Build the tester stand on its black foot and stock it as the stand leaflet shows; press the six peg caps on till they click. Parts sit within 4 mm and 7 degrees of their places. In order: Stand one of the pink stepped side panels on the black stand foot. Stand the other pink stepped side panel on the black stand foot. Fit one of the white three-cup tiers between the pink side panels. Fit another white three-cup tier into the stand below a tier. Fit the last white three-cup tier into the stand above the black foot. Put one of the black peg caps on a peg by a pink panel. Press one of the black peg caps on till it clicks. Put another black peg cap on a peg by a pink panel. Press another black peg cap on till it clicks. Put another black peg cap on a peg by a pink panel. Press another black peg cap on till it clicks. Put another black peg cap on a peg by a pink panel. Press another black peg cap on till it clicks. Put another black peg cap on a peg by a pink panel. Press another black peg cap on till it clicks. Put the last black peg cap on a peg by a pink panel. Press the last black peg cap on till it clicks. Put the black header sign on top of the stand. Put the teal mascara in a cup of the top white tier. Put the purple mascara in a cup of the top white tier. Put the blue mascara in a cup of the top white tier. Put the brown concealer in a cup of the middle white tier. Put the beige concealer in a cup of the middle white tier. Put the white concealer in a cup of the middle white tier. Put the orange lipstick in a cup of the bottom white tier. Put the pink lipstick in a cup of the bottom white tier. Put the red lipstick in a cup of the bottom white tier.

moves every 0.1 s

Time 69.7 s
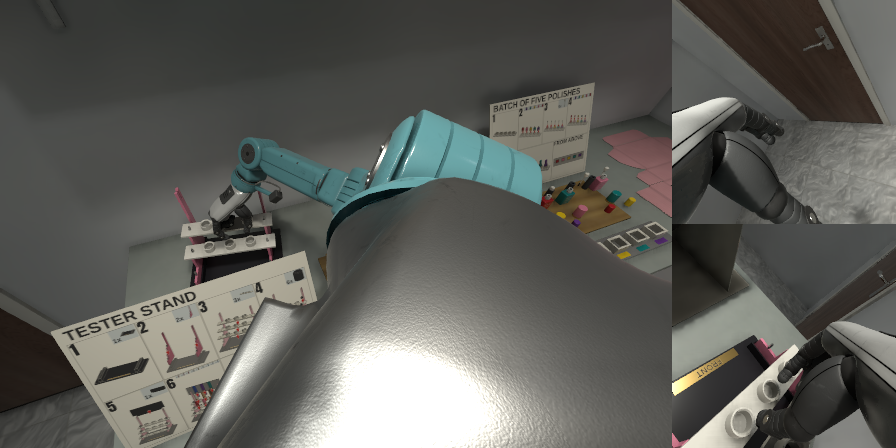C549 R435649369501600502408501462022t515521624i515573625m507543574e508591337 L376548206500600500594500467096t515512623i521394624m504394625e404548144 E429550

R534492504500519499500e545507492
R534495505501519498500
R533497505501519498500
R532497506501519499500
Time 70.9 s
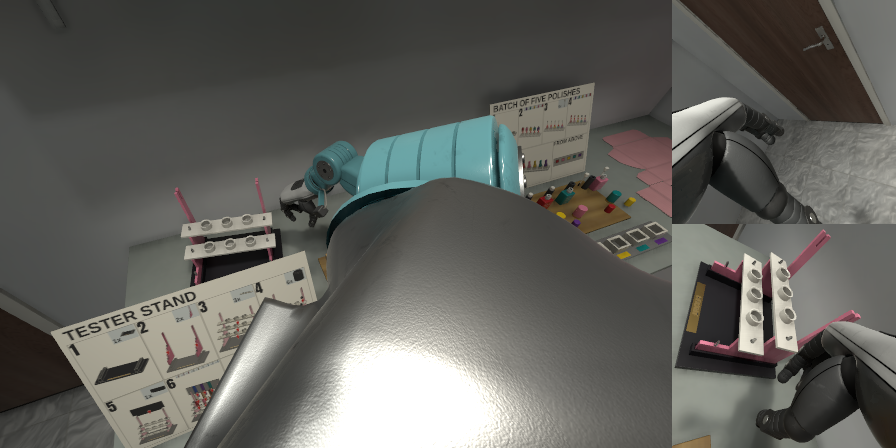C549 R476643374509600502411507544022t515521624i515573625m507543574e548594319 L376548206500600500595500467096t515512623i521394624m504394625e404548144 E429550

R533499501501519498500
R534500500501519498500
R535501499501519498500
R535500498502519498500
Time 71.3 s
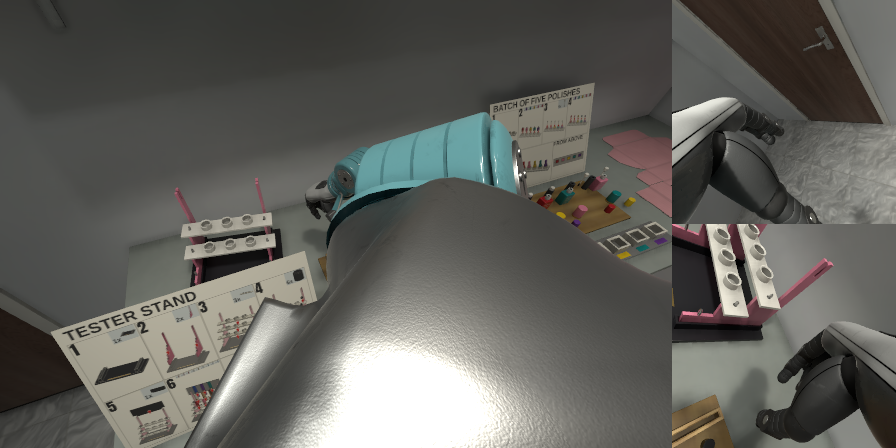C549 R491643374512599500427508567022t515521624i515573625m507543574e553597308 L376548206500600500595500467096t515512623i521394624m504394625e404548144 E429550

R534500497501519498500
R534501497501519498500
R533502497501519498500
R533503495501519497500
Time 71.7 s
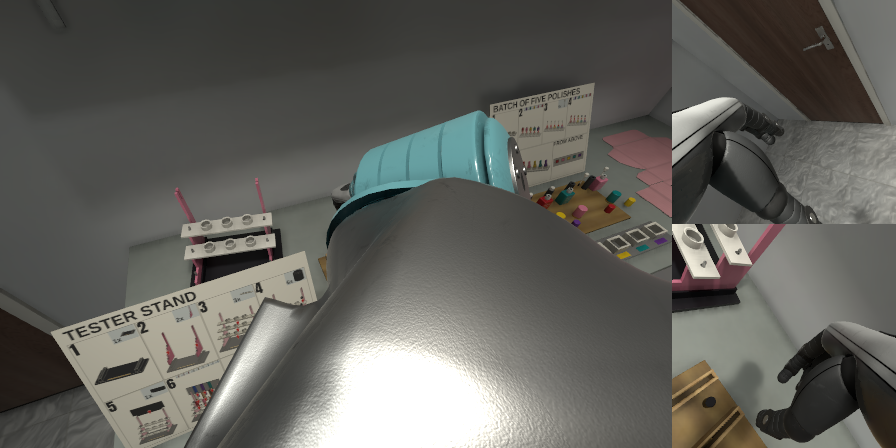C549 R505644372514599498448509585022t515521624i515573625m507543574e555598297 L376548206500600500595500467096t515512623i521394624m504394625e404548144 E429550

R533504494501519497500e504501478
R533505493501519498500e511495483
R533506493501520498500e517489487
R533506494502520498500e518487490
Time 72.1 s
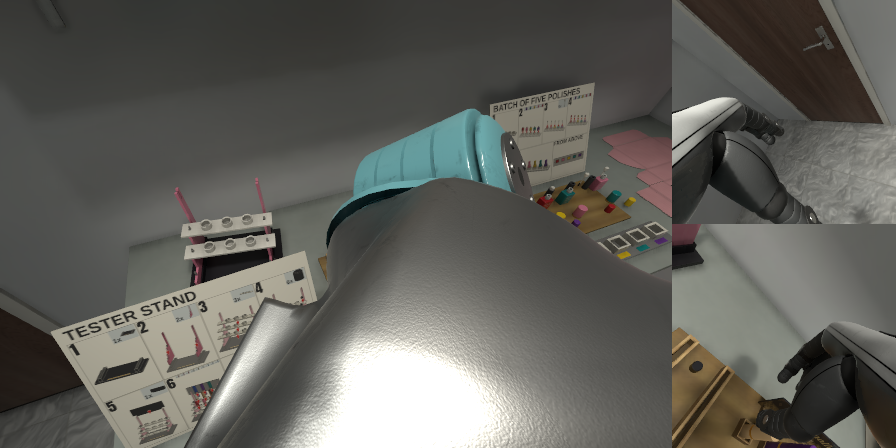C549 R519646369516599496475508596022t515521624i515573625m507543574e560596290 L376548206500600500595500467096t515512623i521394624m504394625e404548144 E429550

R532507493502519498500e517486491
R531508492501519498500e513489491
R531509491501519498500e505496486
R532510490501519498500
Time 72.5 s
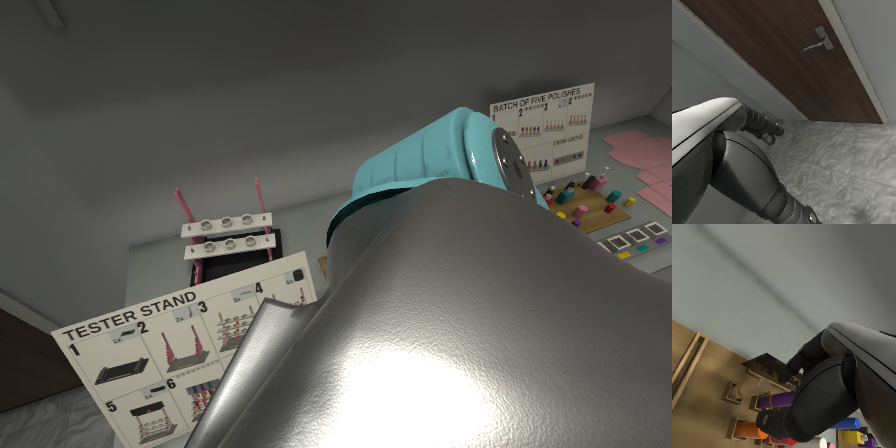C549 R533649366517598493503507600022t515521624i515573625m507543574e565592285 L376548206500600500595500467096t515512623i521394624m504394625e404548144 E429550

R532511490501519498500
R531512490501519498500
R531512490501519498500
R530511489501519498500
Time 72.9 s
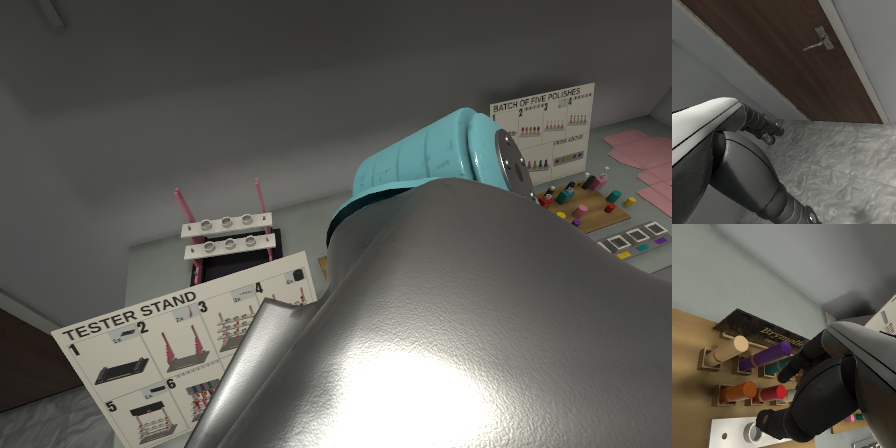C549 R546654361516598490531505595022t515521624i515573625m507543574e561594277 L376548206500600500595500467096t515512623i521394624m504394625e404548144 E429550

R530510490501519498500
R531510491501519498500
R531511493501519498500
R531513494501519498500
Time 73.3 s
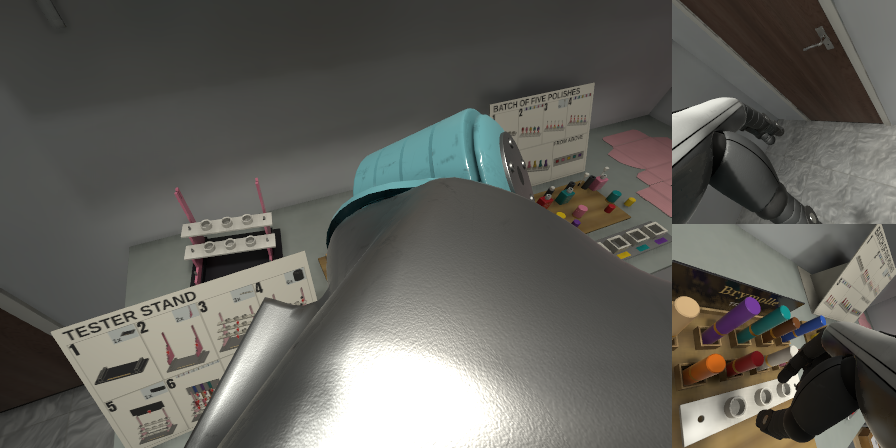C549 R559659357515598486556503583022t515521624i515573625m507543574e557597274 L376548206500600500595500467096t515512623i521394624m504394625e404548144 E429550

R531516498502519498500
R532519502502519498500e493507512
R526519508501516498500
R516515514500510499500
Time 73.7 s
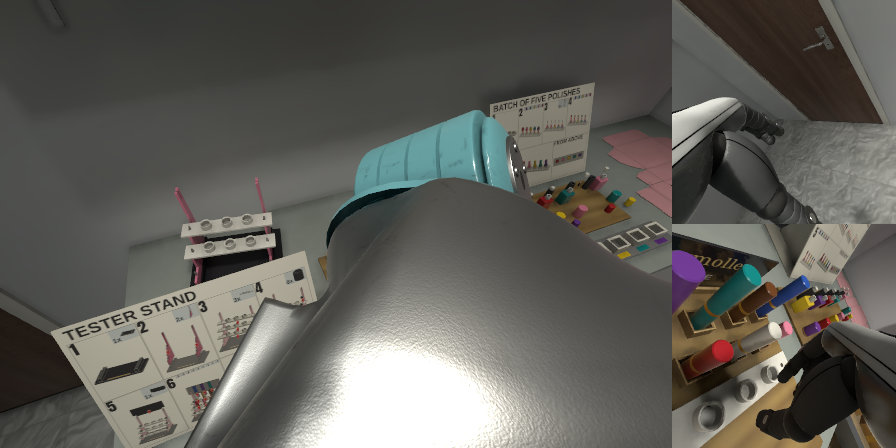C549 R571666359514598484575500566022t515521624i515573625m507543574e554600278 L376548206500600500595500467096t515512623i521394624m504394625e404548144 E429550

R506510513500504499500
hold
R500500501501500500500
hold
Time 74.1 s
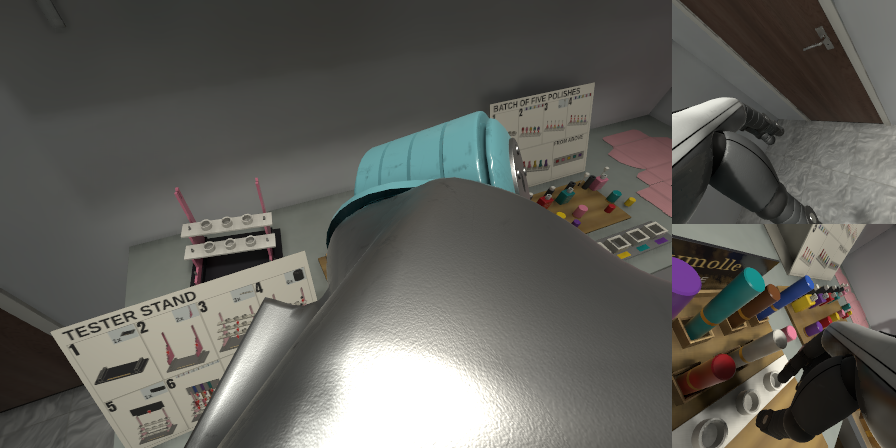C549 R572668361514598485576500565022t515521624i515573625m507543574e553601282 L376548206500600500595500467096t515512623i521394624m504394625e404548144 E429550

R500500500500500500500
R500501500
R501505500
R501510499
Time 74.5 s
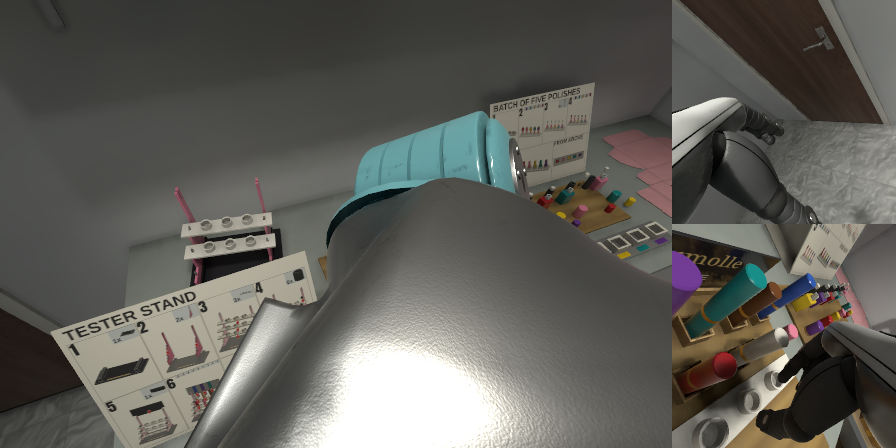C549 R572669361514598484576500565022t515521624i515573625m507543574e553601282 L376548206500600500595500467096t515512623i521394624m504394625e404548144 E429550

R501516499
R501521499
R500519500
R499513500
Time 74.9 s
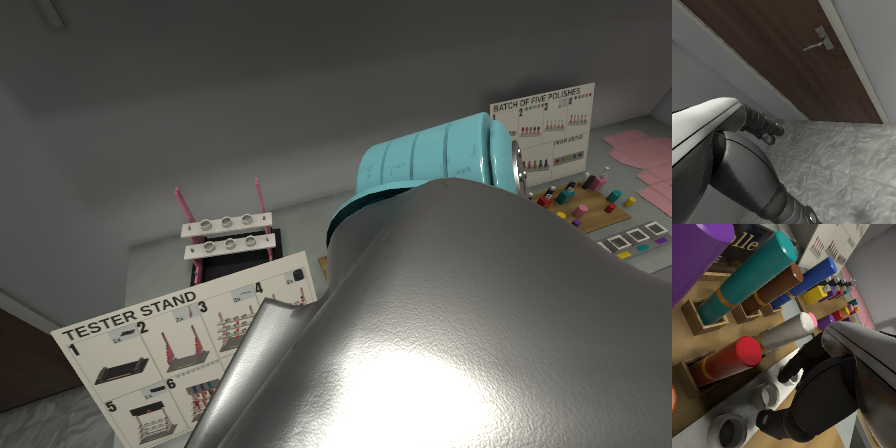C549 R572677361514598484576500565022t515521624i515573625m507543574e550602284 L376548206500600500595500467096t515512623i521394624m504394625e404548144 E429550

R499507500
hold
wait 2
Rt500505500i500495500
hold
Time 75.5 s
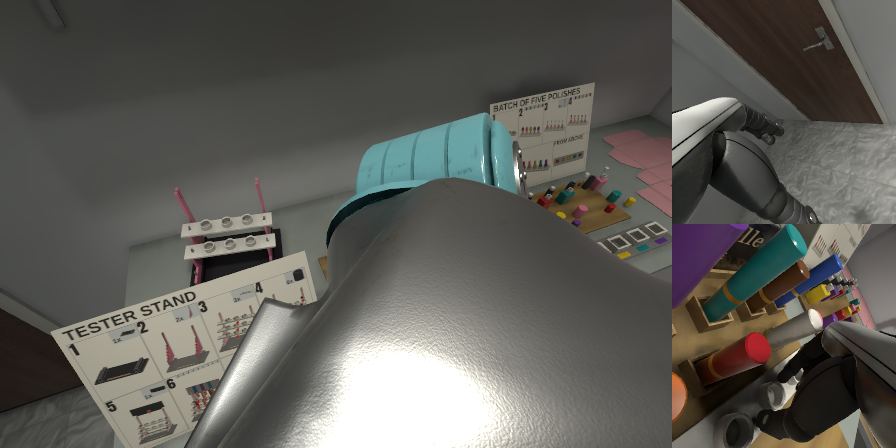C549 R572678361514598485576500565019t515523624i515570625m507543574e550603284 L376548206500600500595500467096t515512623i521394624m504394625e404548144 E429550

Ri500495500
Rt500504500i500495500
Rt500504500i500495500
Ri500495500
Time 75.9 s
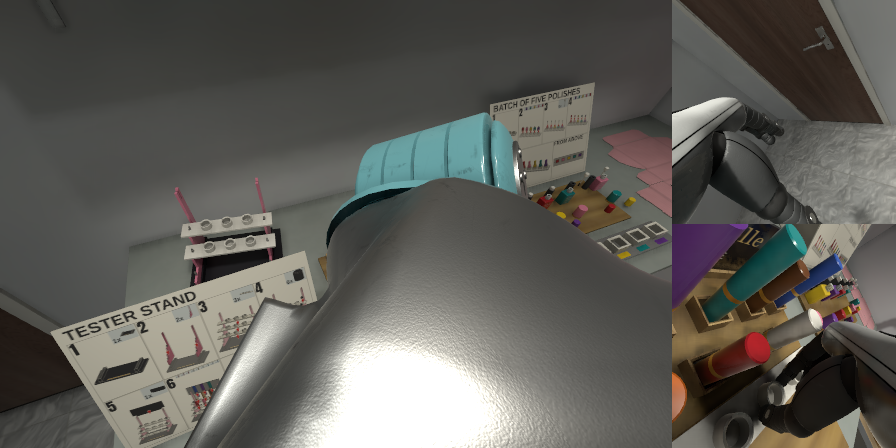C549 R572678361514598485576500565013t516527624i515566626m507543574e550603284 L376548206500600500595500467096t515512623i521394624m504394625e404548144 E429550

Ri500497499
Rt500509497i501491497m500500498
Rt501515495i502485495m500500497
Rt501516495i503484495m500500497
Rt501517495i503484495m500500497
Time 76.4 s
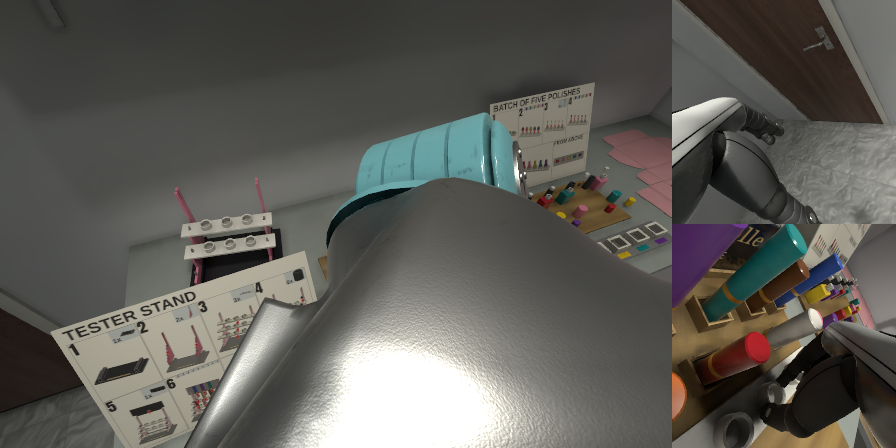C549 R572678361514598484576500565010t516529624i515564625m507544571e550603284 L376548206500600500595500467096t515512623i521394624m504394625e404548144 E429550

Rt501516496m500500497
Rm500500497
Rm500500497
hold
